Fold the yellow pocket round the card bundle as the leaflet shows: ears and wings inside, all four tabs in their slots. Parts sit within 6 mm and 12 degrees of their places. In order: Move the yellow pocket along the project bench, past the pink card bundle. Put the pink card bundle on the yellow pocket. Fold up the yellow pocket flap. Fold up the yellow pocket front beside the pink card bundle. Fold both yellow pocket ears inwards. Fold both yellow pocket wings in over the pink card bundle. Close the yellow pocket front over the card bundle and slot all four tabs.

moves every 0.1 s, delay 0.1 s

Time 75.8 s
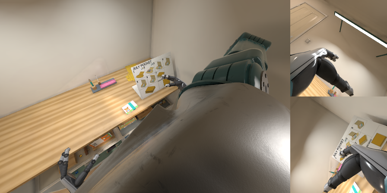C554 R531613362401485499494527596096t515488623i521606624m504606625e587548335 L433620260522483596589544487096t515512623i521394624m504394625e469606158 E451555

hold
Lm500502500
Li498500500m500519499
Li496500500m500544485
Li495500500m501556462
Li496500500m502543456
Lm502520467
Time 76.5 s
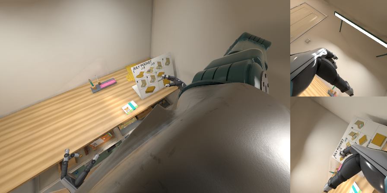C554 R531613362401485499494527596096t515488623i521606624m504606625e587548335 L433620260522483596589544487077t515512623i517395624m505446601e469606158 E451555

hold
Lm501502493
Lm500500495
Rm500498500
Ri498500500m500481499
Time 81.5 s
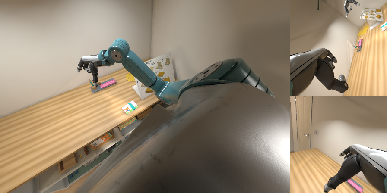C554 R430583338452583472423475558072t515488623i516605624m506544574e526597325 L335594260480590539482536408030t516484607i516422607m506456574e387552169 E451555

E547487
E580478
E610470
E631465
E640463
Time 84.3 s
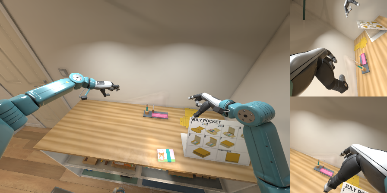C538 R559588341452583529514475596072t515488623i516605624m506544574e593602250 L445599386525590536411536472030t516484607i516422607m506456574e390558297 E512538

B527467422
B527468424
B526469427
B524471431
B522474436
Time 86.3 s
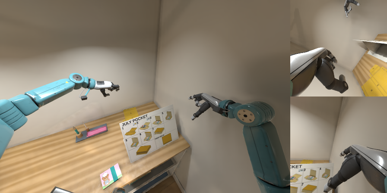C538 R559588341452583529514475596072t515488623i516605624m506544574e593602250 L445599386525590537411536472030t516484607i516422607m506456574e390558297 E512538

R500504500e501503500 L500504500e500504500
R500508500e503507500 L500508500e500509500
R500513500e503512500 L500513500e500514500
R500516500e503516500 L500517500e500518500
R500521500e503519500 L500521500e500521500
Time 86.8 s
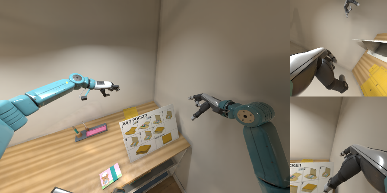C538 R559588341452583529514475596072t515488623i516605624m506544574e594602250 L445600386525590537411536472030t516484607i516422607m506456574e390558297 E512538

R500524501e503521499 L500524500e500523500
R500526500e502522498 L500526501e500524501
R500524500e502522499 L500523500e500523501
R500522500e502521500 L500522500e499522500
R500521500e502521501 L500522500e499521501
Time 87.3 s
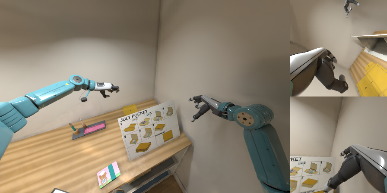C538 R558590340452583529514475596072t515488623i516605624m506544574e595602248 L444601385525590537411536472030t516484607i516422607m506456574e389559296 E512538

R500522500e502521501 L500522500e499522501
R500522500e502521501 L500522500e499522501
R500520500e502521502 L500521500e499521501
R500521500e502521502 L500521500e499522501
R500521500e502521502 L500520500e498522501
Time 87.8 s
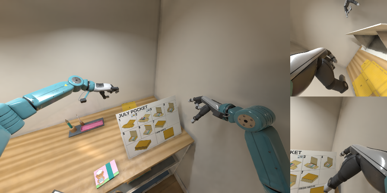C538 R558590338452583529514475596072t515488623i516605624m506544574e596602246 L444601383525590537411536472030t516484607i516422607m506456574e388560295 E512538

R500522500e502522502 L500521500e498522501
R500522500e502522502 L500522500e498522501
R500523500e502522501 L500523500e499523501
R500521500e502521502 L500521500e499522501
R500521500e502521502 L500521500e498521501
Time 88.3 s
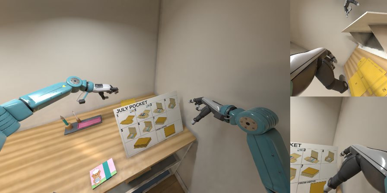C538 R557590336452583529514475596072t515488623i516605624m506544574e596602245 L444601381525590537411536472030t516484607i516422607m506456574e387560293 E512538

R500521501e502521502 L500522501e498521501
R500522500e502521502 L500522500e498521501
R500521500e502521502 L500521500e498521501
R500520500e502521502 L500520500e498521501
R500520500e503521502 L500520500e498521501
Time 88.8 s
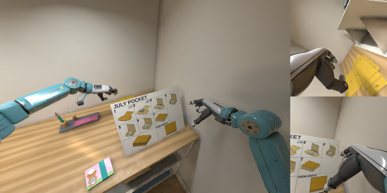C538 R557590333452583529514475596072t515488623i516605624m506544574e597603242 L443602378525590537411536472030t516484607i516422607m506456574e385560290 E512538

R500521500e503521502 L500520500e498521501
R500521500e503521502 L500521500e498521501
R500519500e503521503 L500520500e497520501
R500519500e504521504 L500519500e497520501
R500517500e504520505 L500517500e497520501
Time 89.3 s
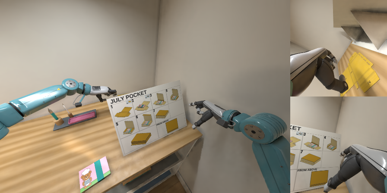C538 R556590329452583529514475596072t515488623i516605624m506544574e598603240 L442601375525590537411536472030t516484607i516422607m506456574e383560287 E512538

R500514500e504518505 L500513500e497518501
R500509499e504512503 L500509499e498512500
R500505499e503505501 L500504499e499506500
hold
R500501500 L500501500
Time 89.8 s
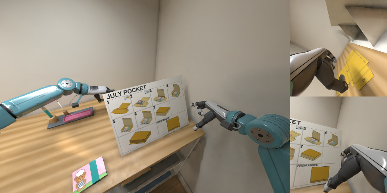C538 R556587326452583529514475596072t515488623i516605624m506544574e599602239 L442598371525590537411536472030t516484607i516422607m506456574e381559284 E512538

hold
hold
hold
L501511503495500503500
R500500500 L502522506489501506500
L504530509486501509500
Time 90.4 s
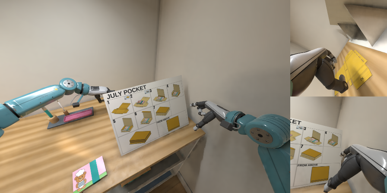C538 R556588326452583529514475596072t515488623i516605624m506544574e599602239 L442602372522592532410532471030t516484607i516422607m506456574e382559286 E512538

L504534509484501510500
L504536508483502511500
L504536507484502510500
L503532505489501507500
L502526503
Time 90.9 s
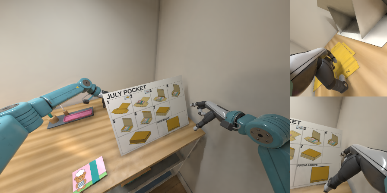C538 R556588326452583529514475596072t515488623i516605624m506544574e599602239 L443620375507600503406507468030t516484607i516422607m506456574e398563300 E512538

L501518501
L500512500500499501500
hold
L500502500500500500500
hold
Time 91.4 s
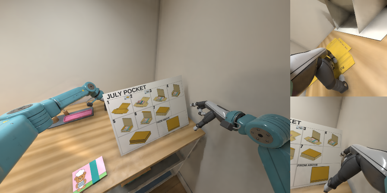C538 R556587326452583529514475596072t515488623i516605624m506544574e599602239 L443627376504600501406504467030t516484607i516422607m506456574e404566302 E512538

hold
L500502501
L500503501
L500503500t499501500
hold
hold
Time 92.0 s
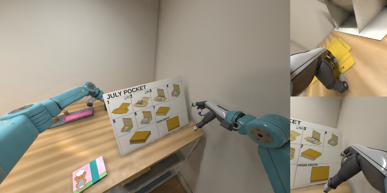C538 R556588326452583529514475596072t515488623i516605624m506544574e599602239 L443627376505600502406505467030t516484607i516422607m506456574e404566303 E512538

L502503501t500498500
L503502502500500499500t500497500i500503500m500500499
Lt500496499i500504499m500500497
L501501500500500500500t500496499
L501500500498500506500t500496499i500504499m500500497
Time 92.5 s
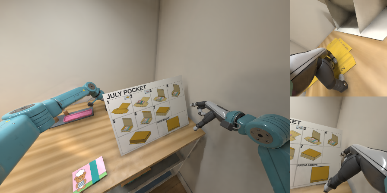C538 R556588326452583529514475596072t515488623i516605624m506544574e599602239 L444627376505600501406505467026t516482606i516425607m506456573e405566303 E512538

L501498500496500511500i500503500m500500497
L501497501497500508500m500500497
Lt501502501i500498501m500500504
L499500500
Lt500502501
